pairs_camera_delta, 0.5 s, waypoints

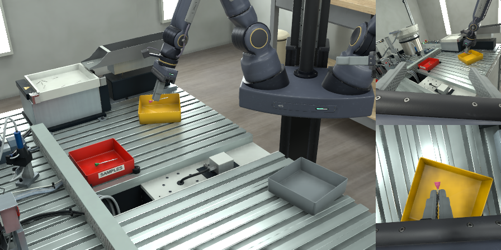R -113 -100 1650, -32 90 30, -42 -41 81, 3. L 403 -169 1216, -96 -4 29, 29 -14 95, 110. Camera 775, -4 -88 -48

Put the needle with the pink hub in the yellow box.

R: position x=+6 y=+40 z=+35 rotation rx=+0.4 ry=+0.2 rz=-0.1 grip=-3 | L: position x=-1 y=+0 z=+0
